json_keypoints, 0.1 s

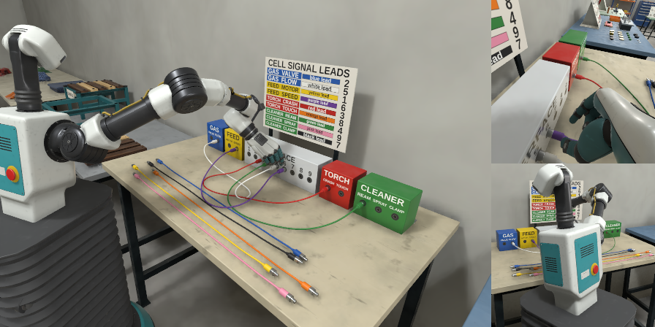R 492 -627 98, 44 -24 -87, -47 -88 0, 14, tips 15 26 124, 15 67 125, 7 44 67, -10 41 60, -22 40 54. Base. Camera -561 -923 587, 84 34 -42, 38 -93 1
{"arm": {"points": [438.9, -598.5, 202.3, 499.7, -611.8, 98.3, 483.6, -641.9, 98.3], "thumb": [14.9, 26.3, 124.1], "index": [15.0, 67.2, 125.5], "middle": [6.8, 43.5, 66.6], "ring": [-9.8, 41.3, 59.9], "little": [-21.8, 40.2, 54.5]}, "base": [0.0, 0.0, 0.000]}

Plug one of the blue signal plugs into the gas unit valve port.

{"arm": {"points": [426.3, -585.4, 211.4, 487.2, -586.1, 106.6, 476.8, -618.6, 106.3], "thumb": [14.5, 26.9, 124.1], "index": [14.9, 66.9, 125.6], "middle": [6.8, 43.5, 70.6], "ring": [-9.8, 41.3, 61.9], "little": [-21.8, 40.2, 57.5]}, "base": [-0.2, 0.1, 0.000]}
